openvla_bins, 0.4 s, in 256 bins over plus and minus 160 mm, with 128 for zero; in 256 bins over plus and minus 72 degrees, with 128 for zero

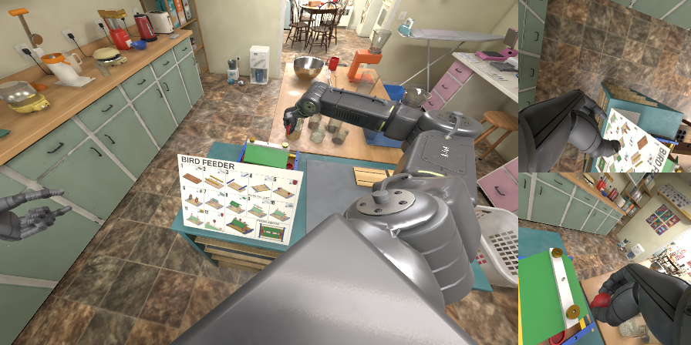R 121 -179 700, 0 62 79, -34 -74 58, 22, tips 13 22 104, 17 56 105, 3 57 106, -11 51 102, -24 52 91. L -424 63 368, 60 -30 74, 33 -75 -57, 25, tips 13 -13 105, 13 -66 106, 6 -37 62, -8 -34 56, -18 -33 50. Base. Head -35 52. Camera 686, 0 -62 -79

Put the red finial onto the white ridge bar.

126 127 129 128 128 128 21 128 128 128 128 128 128 128 128 128 128 128 128 128 128 128 126 128 130 128 128 128 80 128 128 128 128 128 128 128 128 128 128 128 128 128 128 128 128 128 128 128 128
